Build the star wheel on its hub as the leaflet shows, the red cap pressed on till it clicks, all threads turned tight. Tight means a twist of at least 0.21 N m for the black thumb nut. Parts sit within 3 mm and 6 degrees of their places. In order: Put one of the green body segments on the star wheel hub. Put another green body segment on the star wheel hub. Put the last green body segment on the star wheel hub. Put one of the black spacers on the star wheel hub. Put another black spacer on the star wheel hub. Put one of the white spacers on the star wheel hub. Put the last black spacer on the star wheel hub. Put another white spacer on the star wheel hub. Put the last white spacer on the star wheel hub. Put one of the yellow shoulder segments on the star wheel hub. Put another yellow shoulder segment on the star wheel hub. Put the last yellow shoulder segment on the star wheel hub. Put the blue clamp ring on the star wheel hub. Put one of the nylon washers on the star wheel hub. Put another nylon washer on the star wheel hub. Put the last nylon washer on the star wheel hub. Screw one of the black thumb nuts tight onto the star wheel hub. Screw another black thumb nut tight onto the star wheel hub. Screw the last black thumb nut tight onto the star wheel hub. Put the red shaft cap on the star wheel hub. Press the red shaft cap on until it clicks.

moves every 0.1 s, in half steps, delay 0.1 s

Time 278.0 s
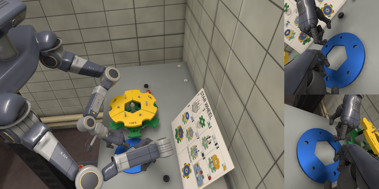C544 R484734378505599509423498564033t516514609i515580610m506544574r490540566l478539560e438673325 L449735393503599510400502510033t515486609i515420610m506456574r490460566l479461560e439675466

hold
hold
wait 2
R498498504
hold
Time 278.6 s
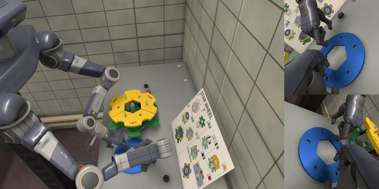C544 R484735378505599509423498563033t516514609i515580610m506544574r490540566l478539560e438674325 L449735393503599510400502510033t515486609i515420610m506456574r490460566l479461560e439675466

R498498504
hold
hold
R498516501 L498518501
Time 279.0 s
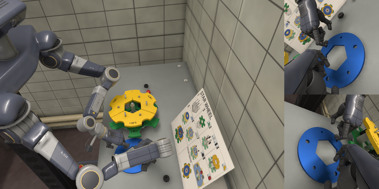C544 R484735379505599509423498563033t516514609i515580610m506544574r490540566l478539560e438674326 L449735393503599510400502510033t515486609i515420610m506456574r490460566l479461560e439675466

R500534500 L498534501498498501500
R498536501 L498536501
R498530501502500499500 L498530501e496504498
R497524499 L498524501
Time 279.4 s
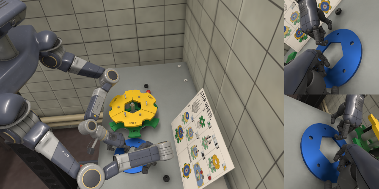C544 R484741379505599509423498563033t516514609i515580610m506544574r490540566l478539560e438675328 L449741392502599510400501509033t515486609i515420610m506456574r490460566l479461560e437677466

R497518499 L498518501
R498510501 L497510502
hold
L498500501
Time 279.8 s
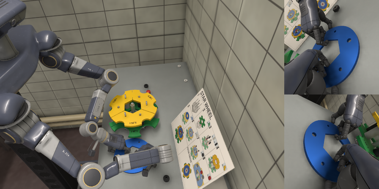C544 R484745378505599510423498563033t516514608i515580609m506544574r490540566l478539560e438676329 L449744393502599510400502509033t515486609i515420610m506456574r490460566l479461560e437678465

hold
Rt501504498i501496498 Lt501496498i501504498
R498500501t501506498i501495498 L498502501t501495498i501505498
R498504501i500500499 L498504501t501496498i500500499
R498504501t499503500i500496499 L498504501t500497500i500503499
R497504502t500511498i501487497m500500498r500500498l501500498 L498504501t501488499i502512497m500500497r500500497l500500498
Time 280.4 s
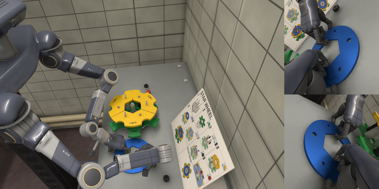C544 R484745378505599510423498563030t516517607i516579608m506544574r490540566l478539560e438676330 L449745392502599510400502509029t516483607i516422608m506456574r490460566l479461560e437678465

R497504502t501520495i503479493m500500497r500500497 L498504501t502480496i503521493
R498504501t503523494i504477492m500500497l501500497 L498506501t503478495i504523492m500500497r500500497l501500497
Rt504524492i504477490m500500497r500500497l501500497 Lt503476492i504524490m500500497r500500497
Rm500500497r500500497 Lm500500497r500500497l501499497
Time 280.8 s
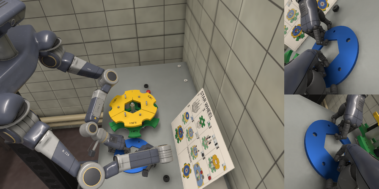C544 R484745378506599510422498563028t515518607i516577608m506544571r490540563l479539557e438676330 L449745392503600510400502509027t515482607i516423608m506456571r490460563l479461557e437678465

R498502501m500500497r500500497l500500498 L498502501m500500497r500500497
R498500501m500500497r500500497l500500498 L498500501i504523490m500500497r500500497l500500498
R498496501 L499496503m500500497l500500498
R498492501m500500497r500501497l500501498 L498492501m500500497r500499497l500500498
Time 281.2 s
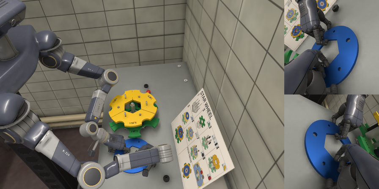C544 R484745378506599509422499563027t515519607i516577608m506544567r491540559l479539554e438676330 L449745392502600510400501509027t515482608i516423608m506456567r490460559l479460554e437678465

R496490498 L498490497
R495486492 L495488492t504476491m500499497l500499498
R491484482m500501498r499501499l500501499 L492486481
R491484475 L492484474r499499499
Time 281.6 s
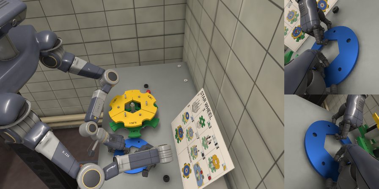C544 R484743377506599509422498563027t515519608i516577608m506544564r491541557l479540553e437676328 L449743391502600510400501509027t515482608i516423608m506456564r490459557l479459552e437678465

R491482468 L491480468e505494463
R490474466t505523490r500501499l500501499 L490476466e507490460
R489468469 L491470468500498500500
R491462475e495488474 L492464474
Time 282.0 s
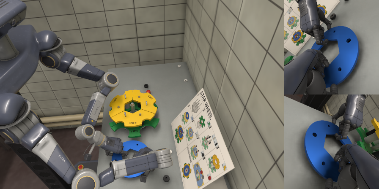C544 R482739370506599510422498563028t515519608i516577608m506545563r490542556l478542551e434676323 L447739384502599510400501509028t515482608i516423608m506455563r490458556l478459551e438677458

R494458487e501484480 L496458486
R496452498501504502500 L497452499500500500500
R493438497500514500500 L501438509500508500500
R492422491500524500500 L505424516500518500500e524466530
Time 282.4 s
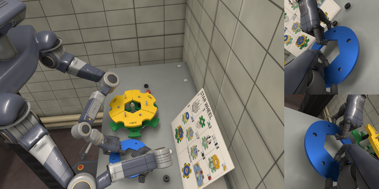C544 R481730367505599510423498564027t515519608i516578608m506545563r490542556l478542551e433673318 L447730381502599510401501510027t514482608i516423608m506455563r490458556l478459551e439675454

R489416491500528500500 L507416517500524500500e529456536
R487414492501530502500 L506414520500526500500e526456540
R487414499501530502500 L508414526500526500500e521458546
R488416508500528500500 L510416534500524500500e516456554
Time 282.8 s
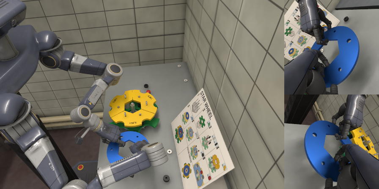C544 R479712364507599508437498577027t515519608i516578608m506545563r490542556l478542551e428672311 L448712385504599509404501529027t514482608i516423608m506455563r490458556l478459551e445667461

R487422520498528501500 L511420546500524500500e511458567
R486428533501530502500 L511428557500524500500e502460580
R486438548501528502500 L513438571500524500500e488466599
R486450559500528500500 L514450579500526500500e472472617
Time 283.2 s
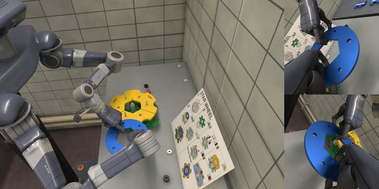C544 R477696368509599507453498588027t515519608i516577608m506545563r490542556l478542551e427669307 L451696395506599508412501547027t514482608i516423608m506455563r490458556l478459551e447658476

R487466571500528500500 L513466589500526500500e451480626
R487478575500530500500 L514478594499524498500e429486628
R487490578500530500500 L515490596499524498500e409490624
R485500579502528499500 L514500594500524500500t506476490r500499499l500499500e397490613
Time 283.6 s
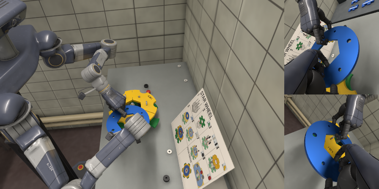C544 R475689383510599504472499596027t515519608i516577608m506545563r490542556l478542551e429669309 L454690414508599507423502564027t514482608i516423608m506455563r490458556l478459551e437653502

R484506578502528499500 L514504591500524500500e392490595
R484508578500528500500 L516506590500524500500e391486579
R482508579501530502500 L518508589500524500500
R483508580502530499500 L518508589500524500500
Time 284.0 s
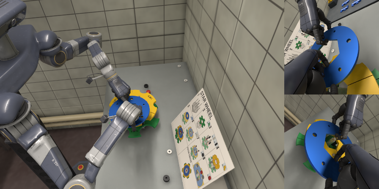C544 R472691400510599502490499600027t515519608i516577608m506545563r490542556l478542551e432671315 L458691435509599505437501578027t515482608i516423608m506455563r490457556l478458551e413650524

R483510580502528499500e524504537 L518508589500524500500
R483510580502528499500e527500542 L518510586500524500500
R483514576500528500500 L519514581499524498500
R485520568500528500500t506523490i504477491r500501500 L517520570499522498500
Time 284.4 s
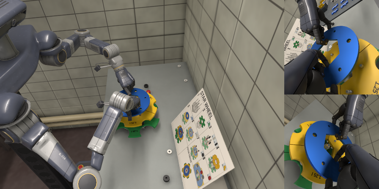C544 R469694417510599501510498599027t515519608i516577608m506545563r490542556l478542551e437673323 L462694454510599504454501589027t514482608i516423608m506455563r490457556l478458551e395649531

R488528544502522499500 L512528544500516500500
R490532518502514499500 L505532516500508500500
R494522502 L502522499500502500500
hold
